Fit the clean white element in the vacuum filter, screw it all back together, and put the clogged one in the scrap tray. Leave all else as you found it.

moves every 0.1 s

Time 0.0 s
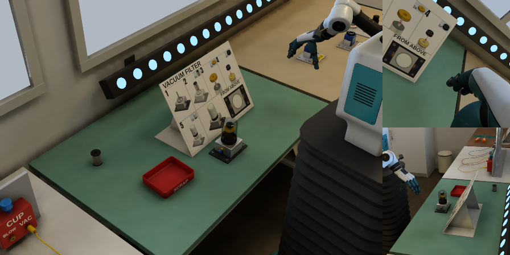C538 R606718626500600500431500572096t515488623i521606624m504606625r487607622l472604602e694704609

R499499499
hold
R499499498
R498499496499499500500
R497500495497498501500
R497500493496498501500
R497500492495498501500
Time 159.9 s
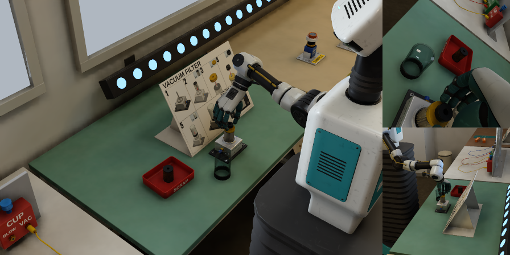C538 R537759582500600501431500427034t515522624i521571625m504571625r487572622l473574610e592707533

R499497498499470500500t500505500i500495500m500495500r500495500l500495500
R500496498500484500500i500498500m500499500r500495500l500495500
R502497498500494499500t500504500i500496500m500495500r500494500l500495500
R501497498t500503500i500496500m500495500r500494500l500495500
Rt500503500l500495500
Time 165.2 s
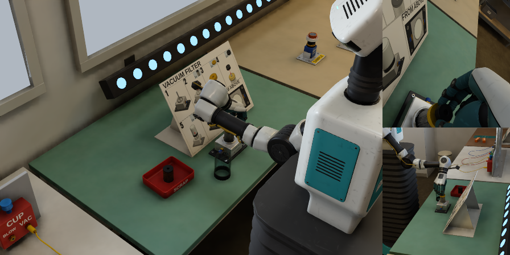C538 R536759582500600501570500571018t513531624i522564625m504564625r487560622l472562610e572717503

hold
hold
Rt504511497i499493498m500496499
Rt499500500i500500501m500499500
Rt500498500i500502500m500502500r500502500l500502500
Rt500496500i500504500m500504500r500505500l500505500
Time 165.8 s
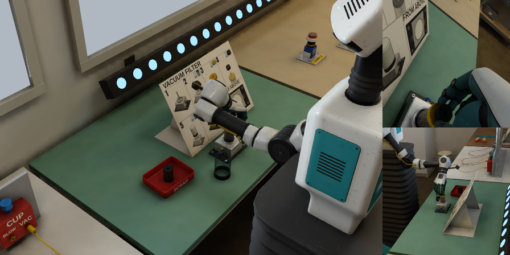C538 R536759582500600500570500571022t513529624i523566626m503566626r487561622l472562610e572717504

hold
hold
Rt501498500r500506500l500506500
Ri499500500r500505500
R500492499t501488501i499511500m501510500r500513500l500514500
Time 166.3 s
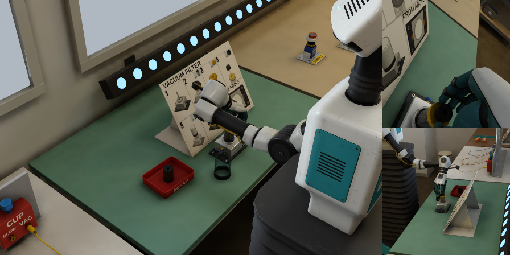C538 R536759582500600500570500571028t514526624i522569626m503569626r487569622l472571610e572717504

R500480499t501479501i499520500m501520500r500519500l500520499
R499472496500496500500r500518500
R498473490500490500500
R499480486500479500500m500503499
R500488486501468500500l500501500
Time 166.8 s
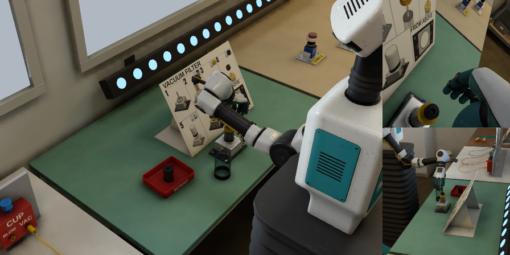C538 R535748579499600500554500584068t515505625i522588626m504588625r487588622l472590609e573719500

R500495485501461500500
R499499484501459500500
R498500483501458500500
R498501483501458500500
R498502482500458500500
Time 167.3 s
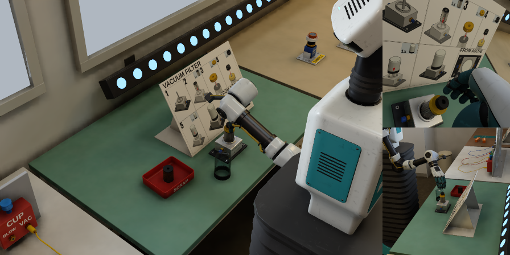C538 R535748571499600501482499598068t515505625i522588626m504588625r487588622l472591609e587727489

R497502481500458500500
R496502480500458500500
R495502478500458500500
R494502476500459499500
R494502475500458499500
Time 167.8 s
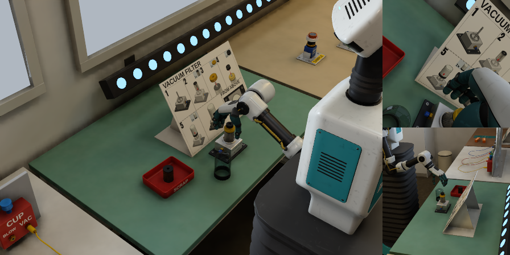C538 R532750560499600501420499560068t515505625i522588626m504588625r487588622l472591609e600730490

R493503475499458499500
R493503476499459500500
R494506479499464500500
R495512483499473500500
R497518489499484499500
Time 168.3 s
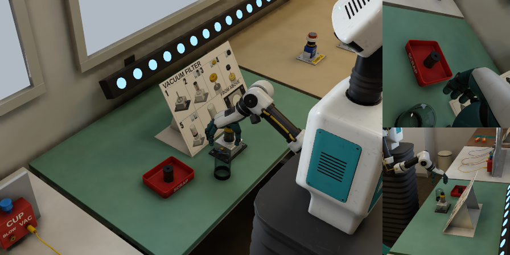C538 R529754550499600501400499503068t515505625i522588626m504588625r487588622l472591609e605729496

R499521494499493499500
R500517498
hold
hold
hold
R499499499
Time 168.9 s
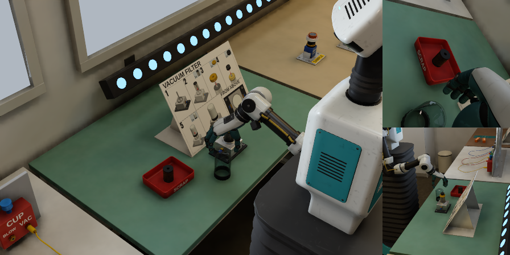C538 R529760549500600500400500500068t515505625i522588626m504588625r487588622l472591609e605730495

R499504499
R500513499
R501521499
R501526498
R500524498
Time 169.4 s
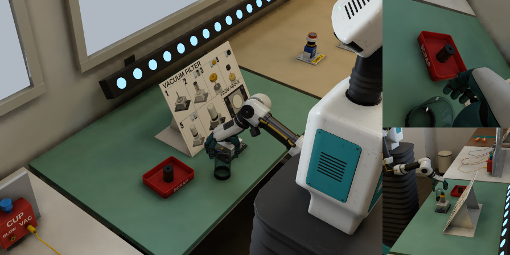C538 R529768549500600500400500500068t515505625i522588626m504588625r487588622l472591609e606730494

R500519499
R499511499t500510500i499490500m500488501r500489500l500488500
hold
Rt500510500i500490500m500488500r500489500l500489500
Rt500497499i500499499m500499499
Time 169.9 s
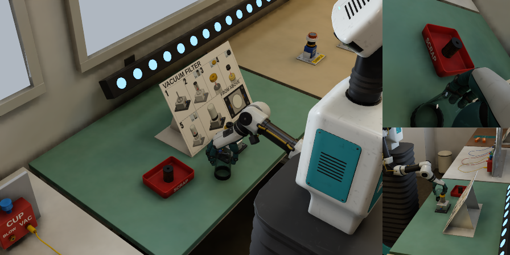C538 R529774549500600500400500500053t515511625i521580626m504579626r487578622l472578609e606730493

Rt500506499i500498499m500498499r500497500
Rt501515498i500495499m500497499
Rt501522497i500491499m500495499
Rt501519498m500494499
Rt501520497i499487499m500491498r500497500l500497500
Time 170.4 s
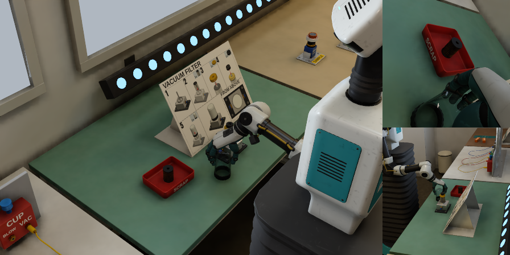C538 R529774549500600500400500500051t515514624i521580625m504579626r487575622l472577609e606730493

R499498500m500490498
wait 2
R500499499
hold
R500497499
R500487499
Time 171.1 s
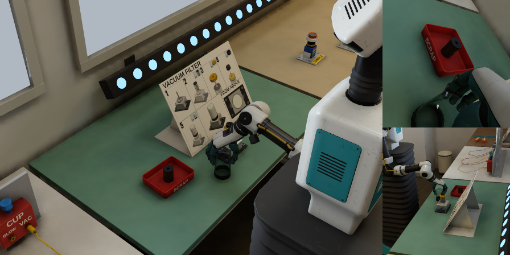C538 R529773549500600500400500500050t515513624i521579626m504579626r487572622l472574609e606730493

R500474499
R500461500
R501453502500499500500
R505452508500494500500
R511454517500487500500
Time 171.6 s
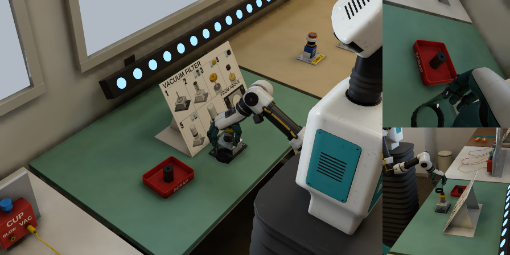C538 R531753551500600501400500494050t515513624i521579626m504579626r487572622l472574609e606729499

R518458529499476500500
R523461540499466500500
R517467547499464500500
R506470550500466500500t500520497r500499500
R497478545500470500500
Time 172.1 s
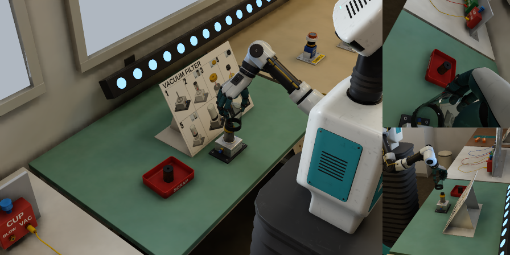C538 R538736574500600500419500441050t515513624i521579626m504579626r487572622l472574609e607712530

R493489537500475500500
R494503523500483500500
R498513510
R501515501
R502508498
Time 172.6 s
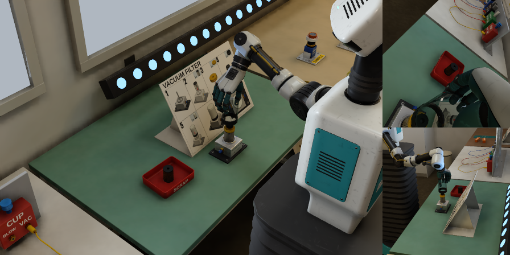C538 R537740583500600500432499426050t515513624i521579626m504579626r487571622l472574609e592702537

hold
hold
hold
R499502497
R501507496
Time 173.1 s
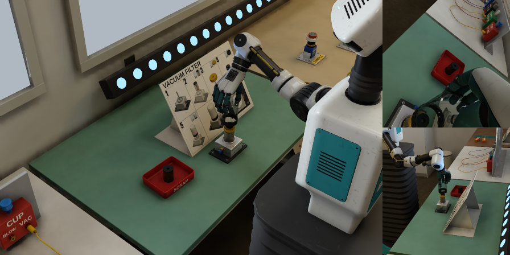C538 R536741582500600500432500427050t515513624i521579626m504579626r487571622l472574609e592703536

R501513496
R501517497
R500523498
R500528498
R500527498
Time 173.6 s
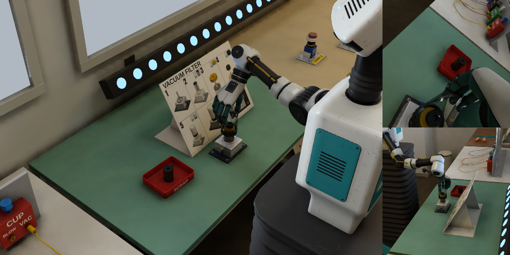C538 R537753582500600500432500427050t515513624i521579626m504579626r487571622l472574609e591705534

R501523498
R501516499
R500511499
R500505498
hold
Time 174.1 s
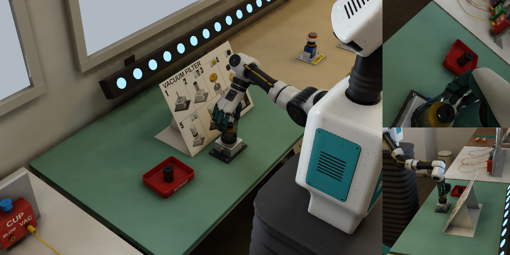C538 R537760582500600500432500427050t515513624i521579626m504578626r487571622l472574609e589705534

R500498498500499500500
hold
hold
R500499498501520500500
R499499498501539500500
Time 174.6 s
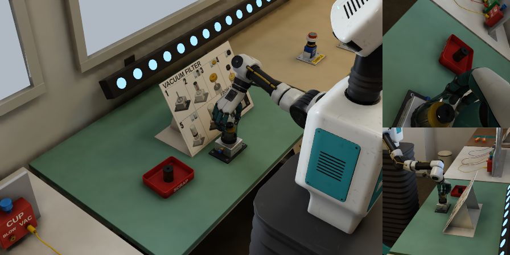C538 R537760582500600500421501439050t515513624i521579626m504578625r487571622l472574609e592707532

R500499497500550500500
R499499498500553500500
R498499498500555500500
R498499498501555501500
R498499498501555501500
